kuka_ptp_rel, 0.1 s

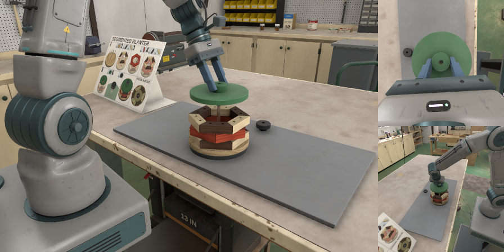R joints -22 16 -8 112 -31 58 -68, 503 13 201, 8 -46 -88, -98 -18 0, 45. Torso joints 599. Base. Camera -54 -531 426, 58 70 -41, 76 -65 -4

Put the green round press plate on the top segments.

PTP_REL {A1 -0.01, A2 0.11, A3 -0.01, A4 0.19, A5 -0.08, A6 -0.26, A7 0.17}
GRIP(33.9)
